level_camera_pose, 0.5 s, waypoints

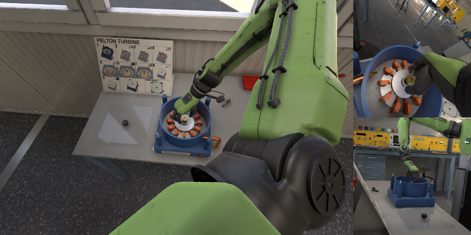R 38 570 365, 4 100 7, -90 7 -42, 40, tips 15 19 124, 24 74 126, 6 74 125, -10 40 66. Base. Head -37 57. Camera 707, 0 84 54, 100 0 0
R510642341504600507410507458040t500500500i500500500m500500500r500500500 B500500500 E500500

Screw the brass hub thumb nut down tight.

R509643341504599510432510427040t500499500r500500499
